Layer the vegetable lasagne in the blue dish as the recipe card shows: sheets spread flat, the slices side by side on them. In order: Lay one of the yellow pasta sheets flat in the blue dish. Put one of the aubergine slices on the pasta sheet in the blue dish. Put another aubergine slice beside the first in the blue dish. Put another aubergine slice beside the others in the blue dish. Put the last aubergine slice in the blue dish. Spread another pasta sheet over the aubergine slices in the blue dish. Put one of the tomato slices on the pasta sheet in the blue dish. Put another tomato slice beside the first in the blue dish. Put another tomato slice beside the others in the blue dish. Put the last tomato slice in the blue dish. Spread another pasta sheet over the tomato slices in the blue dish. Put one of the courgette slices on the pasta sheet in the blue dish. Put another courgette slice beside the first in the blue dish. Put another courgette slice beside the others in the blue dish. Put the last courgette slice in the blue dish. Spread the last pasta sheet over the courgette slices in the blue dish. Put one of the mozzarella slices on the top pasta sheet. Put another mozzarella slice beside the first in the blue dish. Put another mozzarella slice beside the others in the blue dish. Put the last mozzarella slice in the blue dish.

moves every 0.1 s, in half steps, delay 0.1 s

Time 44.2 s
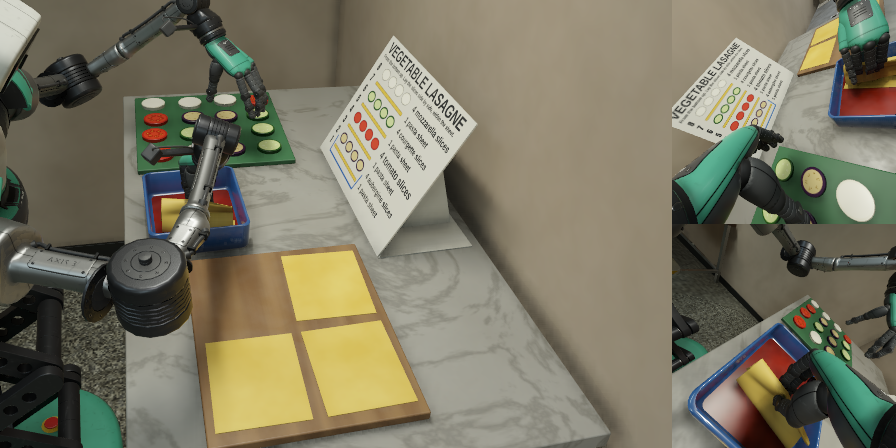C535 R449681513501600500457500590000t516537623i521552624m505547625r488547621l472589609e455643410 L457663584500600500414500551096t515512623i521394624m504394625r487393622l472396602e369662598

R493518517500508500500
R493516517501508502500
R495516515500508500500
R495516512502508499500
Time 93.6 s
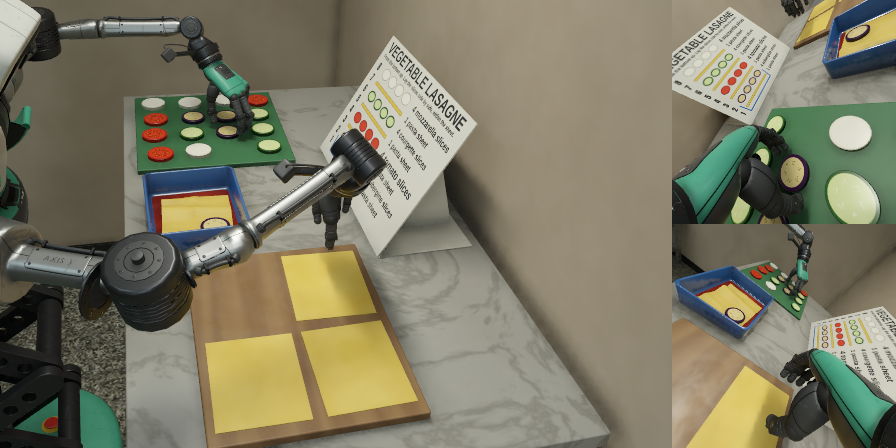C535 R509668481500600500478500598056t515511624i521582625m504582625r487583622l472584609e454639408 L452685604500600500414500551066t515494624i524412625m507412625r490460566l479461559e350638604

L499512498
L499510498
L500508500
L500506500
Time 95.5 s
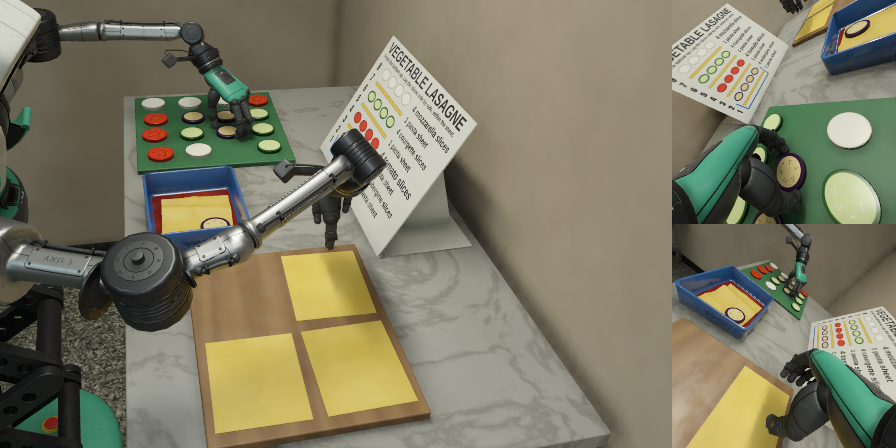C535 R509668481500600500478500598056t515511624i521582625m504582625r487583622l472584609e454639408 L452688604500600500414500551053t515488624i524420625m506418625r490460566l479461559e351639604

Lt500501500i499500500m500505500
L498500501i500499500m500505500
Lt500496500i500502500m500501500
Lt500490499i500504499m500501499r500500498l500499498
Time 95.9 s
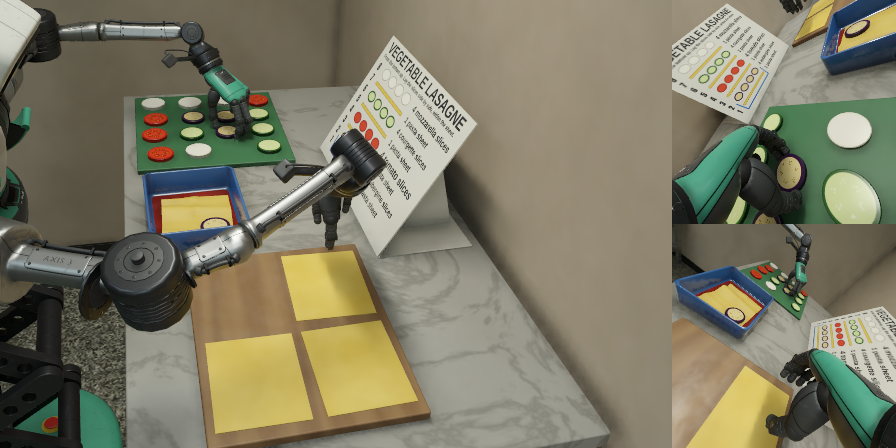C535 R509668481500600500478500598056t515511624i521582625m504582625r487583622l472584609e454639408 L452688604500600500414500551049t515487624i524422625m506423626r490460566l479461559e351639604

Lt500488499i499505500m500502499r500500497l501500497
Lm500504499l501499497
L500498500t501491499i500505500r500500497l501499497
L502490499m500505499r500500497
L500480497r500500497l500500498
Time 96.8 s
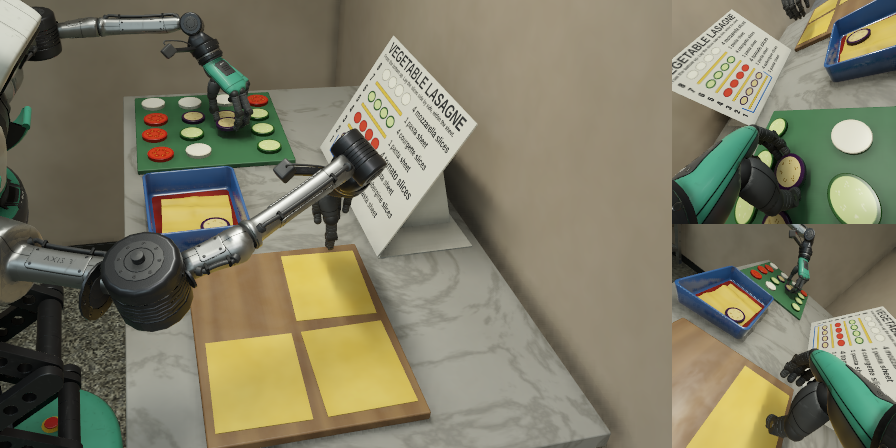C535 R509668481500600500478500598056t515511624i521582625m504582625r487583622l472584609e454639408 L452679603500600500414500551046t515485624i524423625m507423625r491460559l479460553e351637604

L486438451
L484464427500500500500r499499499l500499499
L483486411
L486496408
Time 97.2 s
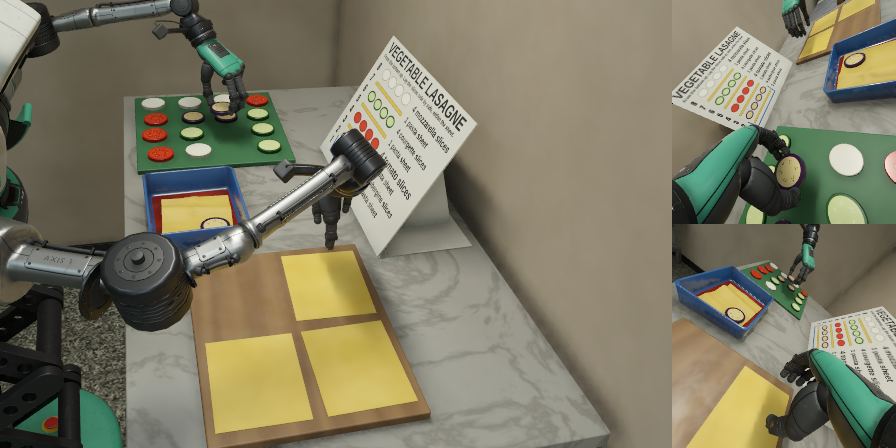C535 R509668481500600500478500598056t515511624i521582625m504582625r487583622l472584609e454639408 L449669592500600500414500551046t515485624i524423625m507423625r490459557l479459551e347636604

L486504408r500499499
L486504408
L485500410499498498500
L485498410e500492500
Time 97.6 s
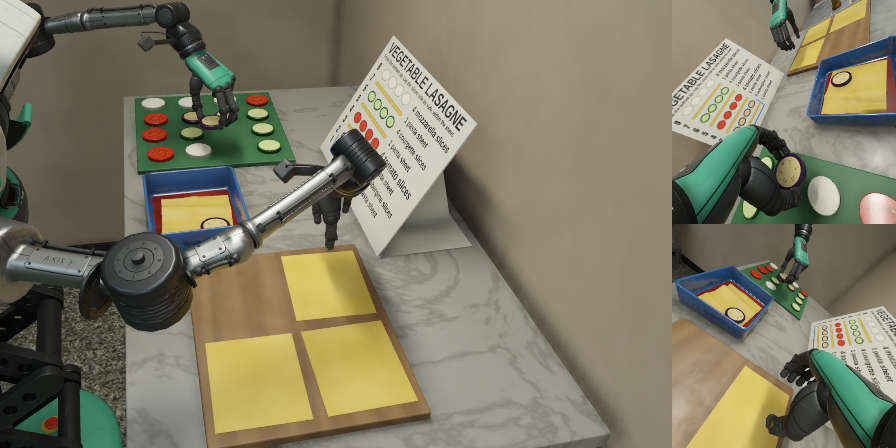C535 R509668481500600500478500598056t515511624i521582625m504582625r487583622l472584609e454639408 L447669574500600500414500551046t515485624i524423625m507423625r490458556l478458551e346637604

L483498411e506488500
L483498411
L485502410
L489500409
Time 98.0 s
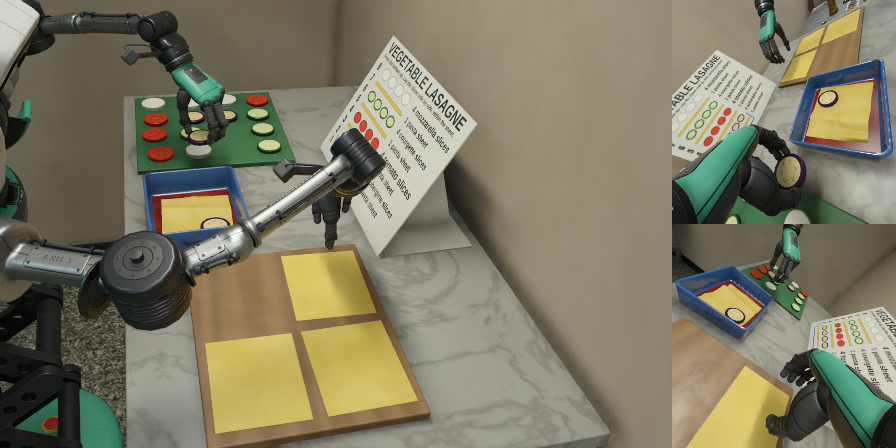C535 R509668481500600500478500598056t515511624i521582625m504582625r487583622l472584609e454639408 L444669558501600500413501550046t515485624i524423625m507423625r490458556l478458551e347635604

L488500407500498500500
L485500407
L485506407e544478496
L486514411
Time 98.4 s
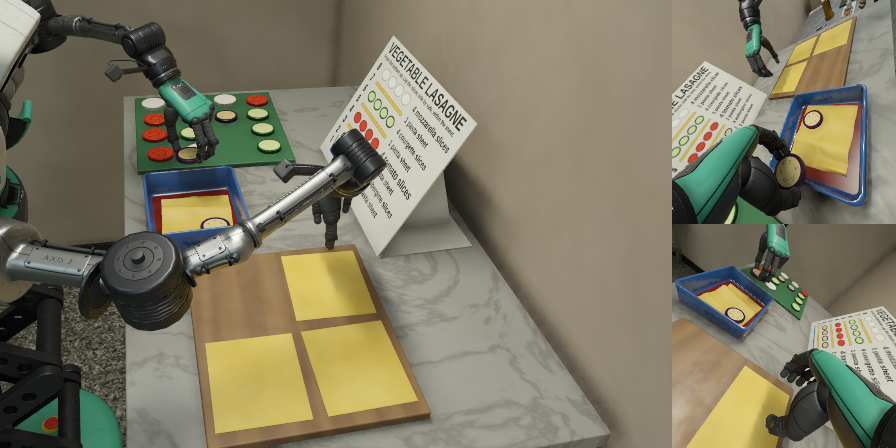C535 R509668481500600500478500598056t515511624i521582625m504582625r487583622l472584609e454639408 L441669540501600501413500549046t515485624i524423625m507423625r490458556l478458551e354633603

L489538430
L492560454
L494570478
L496564493
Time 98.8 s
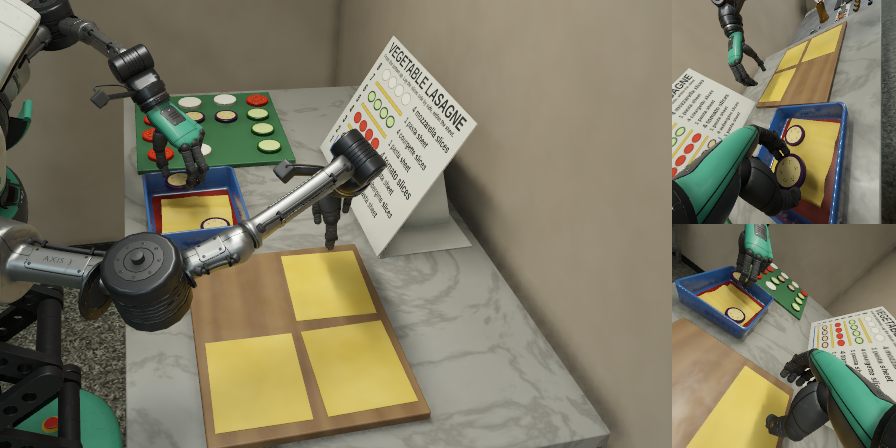C535 R509668480500600500478500598056t515511624i521582625m504582625r487583622l472584609e454639408 L439676525501600501413500549046t515485624i524423625m507423625r490458556l478458551e362631602

L497550500
L496534501
L497518500
hold
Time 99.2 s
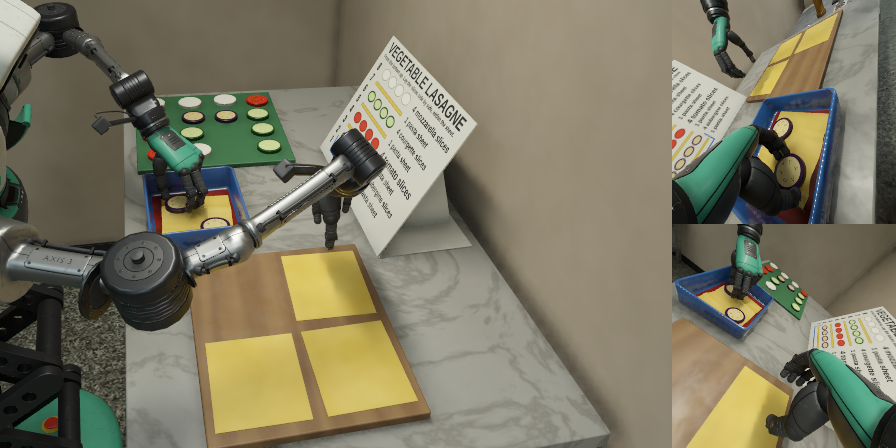C535 R509668481500600500478500598056t515511624i521582625m504582625r487583622l472584609e454639408 L438687524501600500413500549046t515485624i524423625m507423625r490458556l478458551e363635602

hold
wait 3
L500502500498498501500
L500504500
L500504497
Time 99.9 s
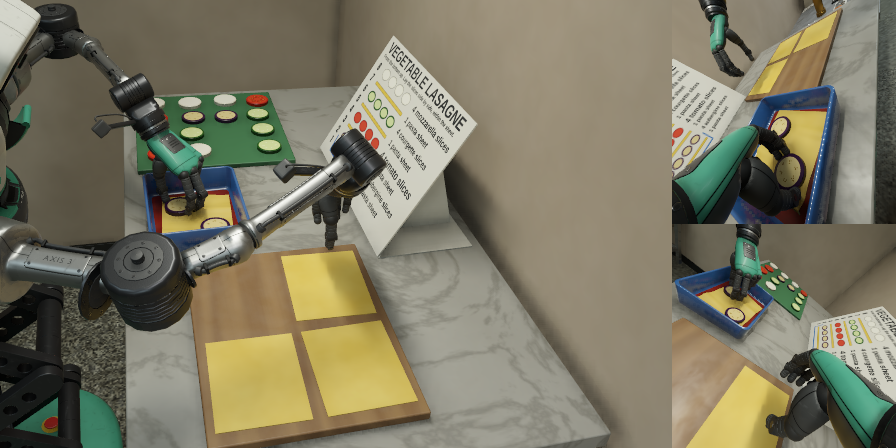C535 R509668481500600500478500598056t515511624i521582625m504582625r487583622l472584609e454639408 L438688524501600500413501549046t515485624i524423625m507423625r490458556l478458551e363636603

L500504497
L502504499
L500504500t499492500i500504500r500499500
L500506500e500494500
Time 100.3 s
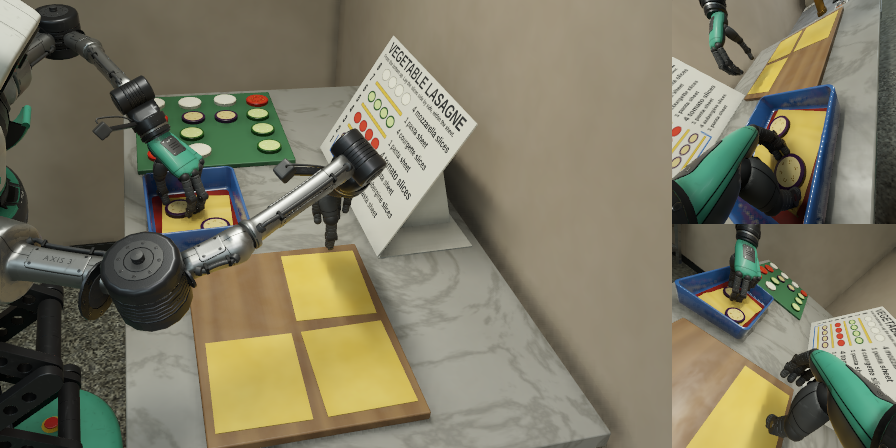C535 R509668481500600500478500598056t515511624i521582625m504582625r487583622l472584609e454639408 L439689524500600500413500549046t515485624i524423625m507423625r490458556l478458551e364636602

L500500500
L500498500t501490499i499505500m500505500e500504500
hold
hold
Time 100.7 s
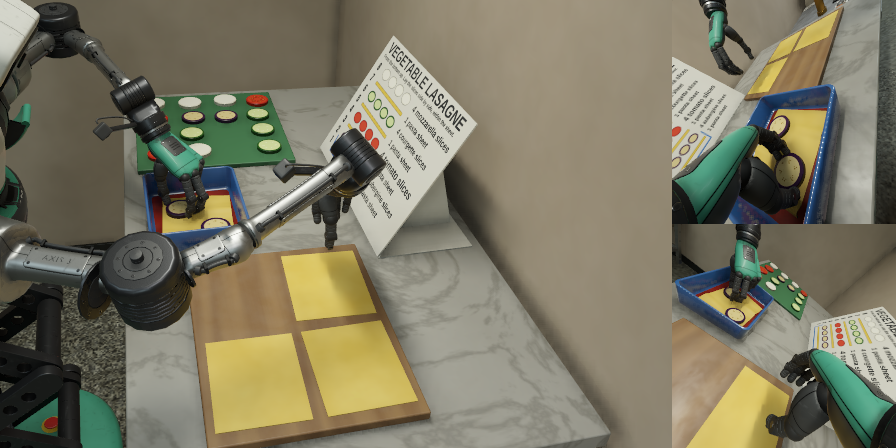C535 R509668480500600500478500598056t515511624i521582625m504582625r487583622l472584609e454639408 L439689524500600500413500549044t514484625i524424626m507424625r490457556l478458551e364635602

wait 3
Lt501493499m500504499
Lt500497500i500502500m500502500
Lt500501500i500499500m500499500
Lt500501500
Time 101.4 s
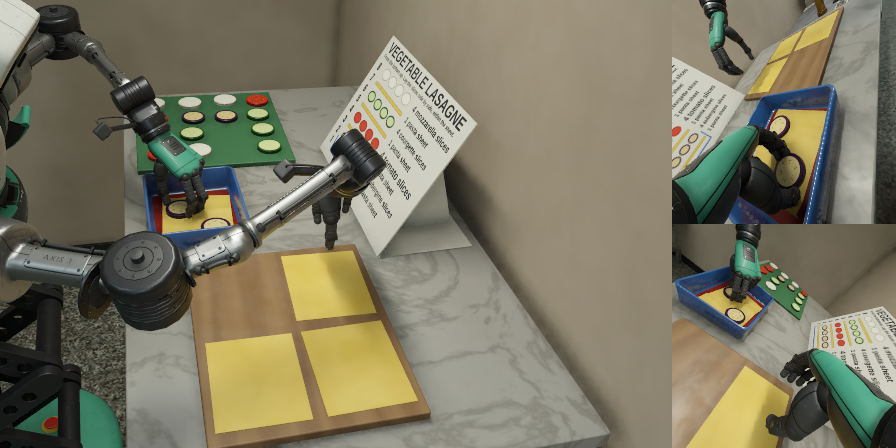C535 R509668481500600500478500598056t515511624i521582625m504582625r487583622l472584609e454639408 L439689524500600500413500549045t515484625i524424626m507424626r490457556l478458551e364636602

Lt500501500i500498500m500498500
Lt500502500i500497500m500497500
Lt500505500i500494500m500494500r500500501l500500501
L499498498t500508500i500491500m500492500r500502503l501502503
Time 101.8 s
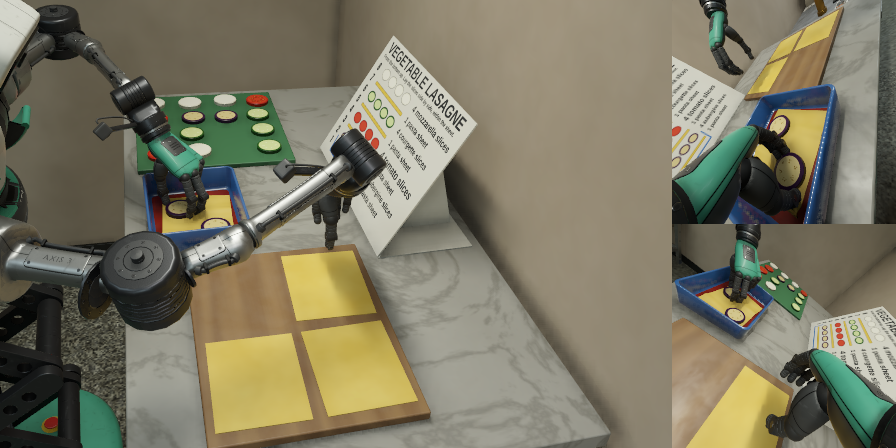C535 R509668481500600500478500598056t515511624i521582625m504582625r487583622l472584609e454639408 L439689524500600500413500549050t514487625i524421626m507421626r490457556l478458551e364636602

Lt500505500i500494500r500501503l501503503
Lr500502506l500501504
Lt501500500l500501503
L500500500r500500504
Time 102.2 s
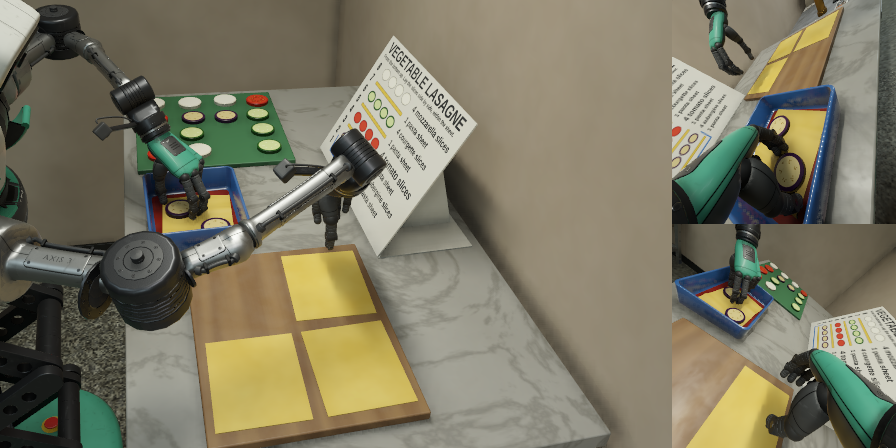C535 R509668481500600500478500598056t515511624i521582625m504582625r487583622l472584609e454639408 L439689524500600500413500549063t514492625i524414626m507414626r490459562l479460555e364636602

Lr500500502l500500502
L500496500r500500502l500500502
L500494500
L500494500r500500501l500500502
hold
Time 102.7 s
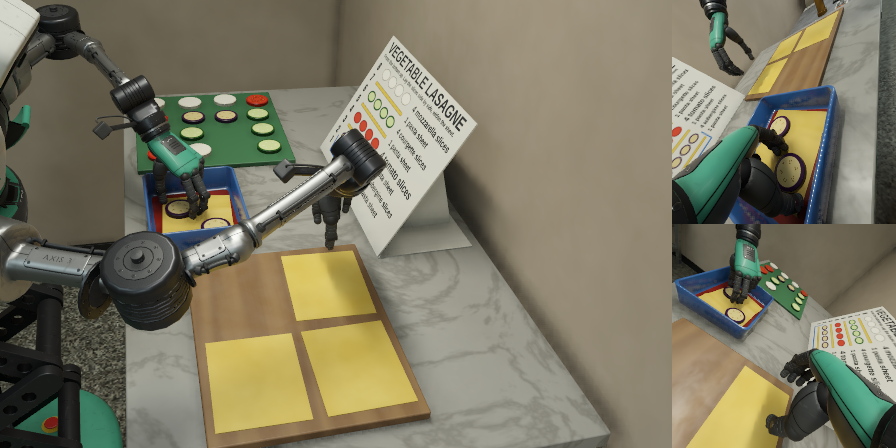C535 R509668481500600500478500598056t515511624i521582625m504582625r487583622l472584609e454639408 L439688524500600500413500549063t515492625i524414626m507414626r490459565l479461558e364636602

hold
hold
L500488500
L498476501
L498458501
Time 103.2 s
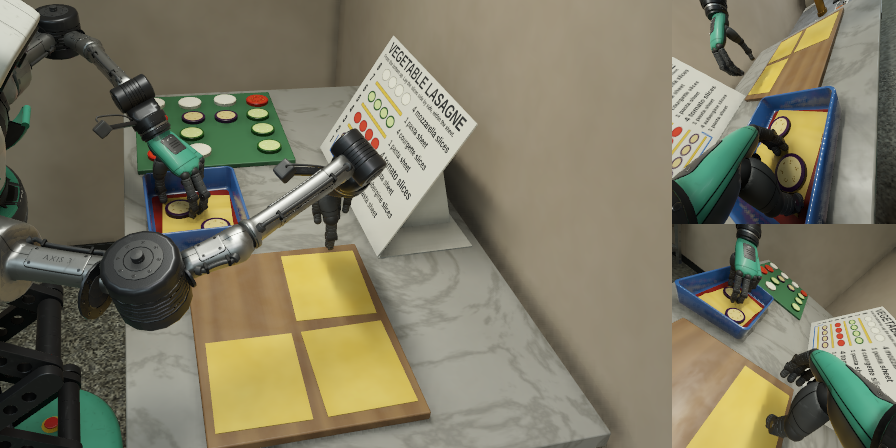C535 R509668481500600500478500598056t515511624i521582625m504582625r487583622l472584609e454639408 L439688524500600499413500549063t515492625i524414626m507414626r490459566l478461560e364636602

L497446503
L496434514
L495432531
L495450558
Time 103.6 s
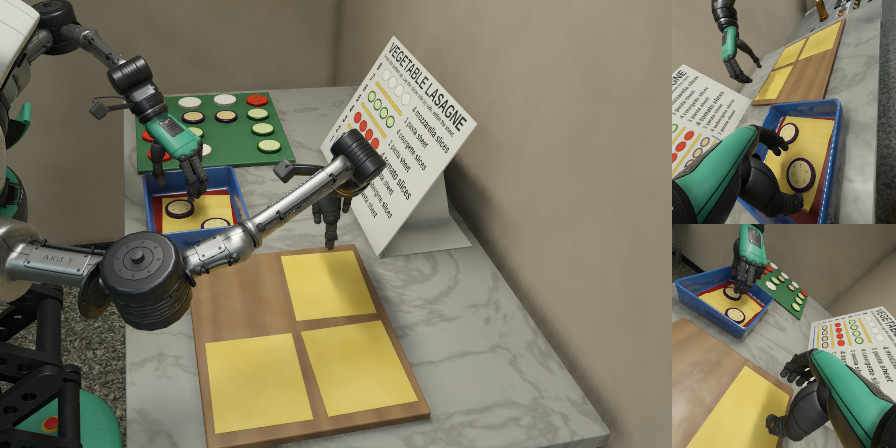C535 R509668481500600500478500598056t515511624i521582625m504582625r487583622l472584609e454639408 L438678525500600500413500548063t515492625i524414626m507414626r490459566l478461560e362633602

L493476580
L491496590
L490502591
L490502591500502500500
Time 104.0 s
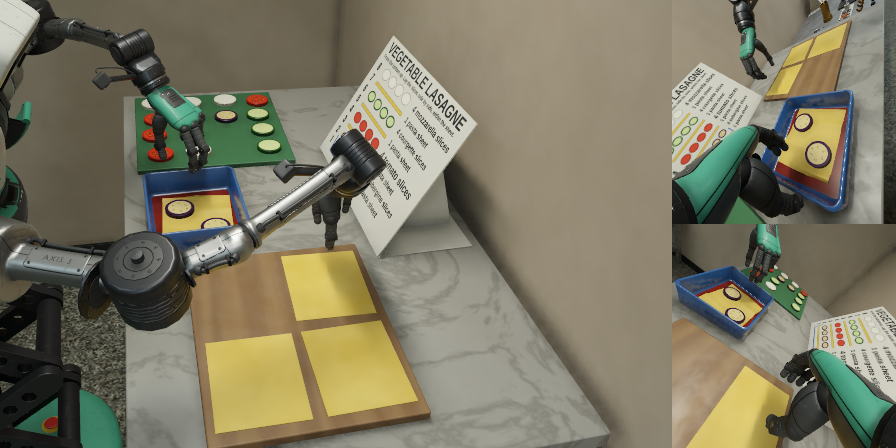C535 R509668481500600500478500598056t515511624i521582625m504582625r487583622l472584609e454639408 L437671539500600499413501548063t515492625i524414626m507414626r490459566l478461560e350635604

L491500593
L492500592
L491502590
L490504589503502500500
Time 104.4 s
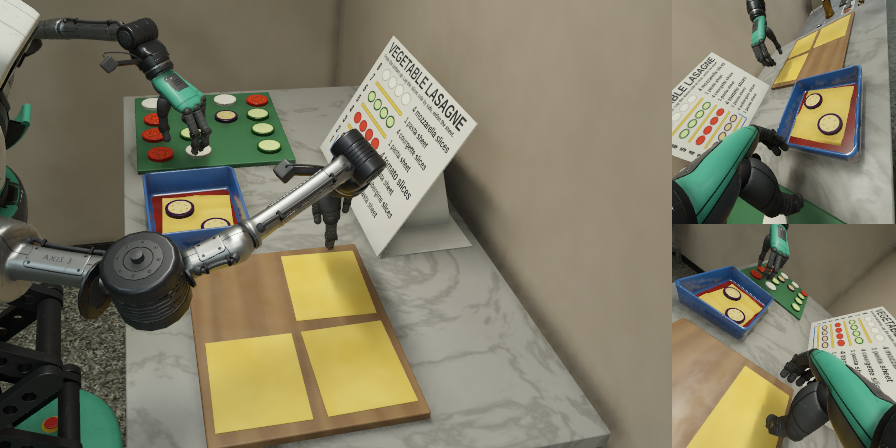C535 R509668481500600500478500598056t515511624i521582625m504582625r487583622l472584609e454639408 L435671560501600499413501549063t515492625i524414626m507414626r490459566l478461560e336639603

L491502587
L491500587
L490498591
L488498593
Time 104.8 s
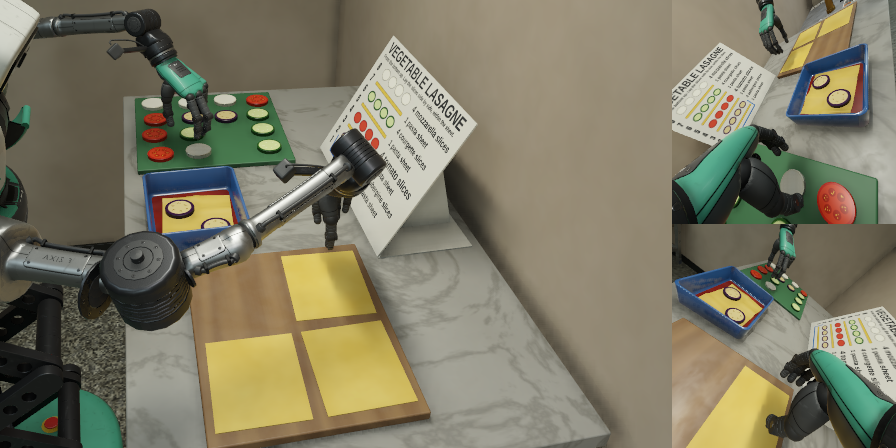C535 R509668481500600500478500598056t515511624i521582625m504582625r487583622l472584609e454639408 L433672578501600500413501550063t515492625i524414626m507414626r490459566l478461560e331640602

L488500593
L490502591
L492502592500502500500
L491502590
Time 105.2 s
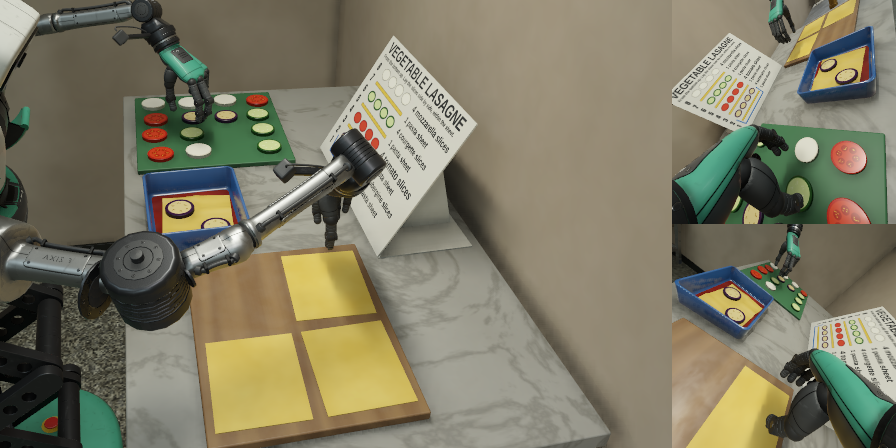C535 R509668481500600500478500598056t515511624i521582625m504582625r487583622l472584609e454639408 L431672594501600500413501550063t515492625i524414626m507414626r490459566l478461560e330640601

L491504587
L490516583
L491530577
L493546556
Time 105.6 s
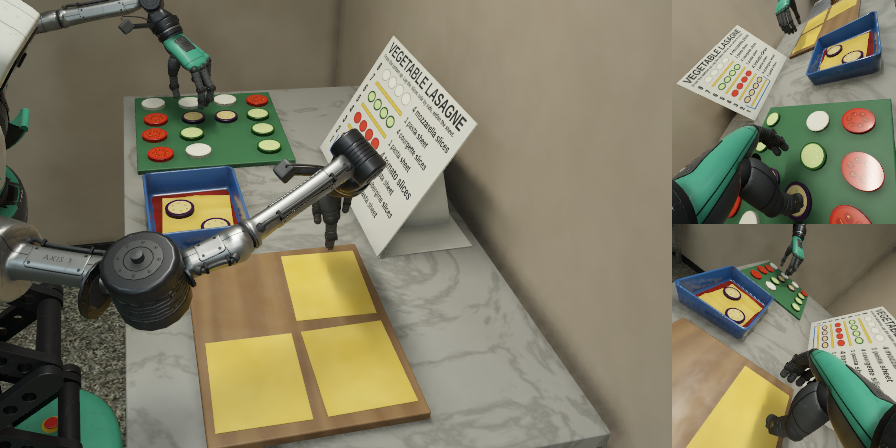C535 R509668481500600500478500598056t515511624i521582625m504582625r487583622l472584609e454639408 L429673612501600499414501551063t515492625i524414626m507414626r490459566l478461560e332640602

L496556532
L499548511
L501534502
L500516497
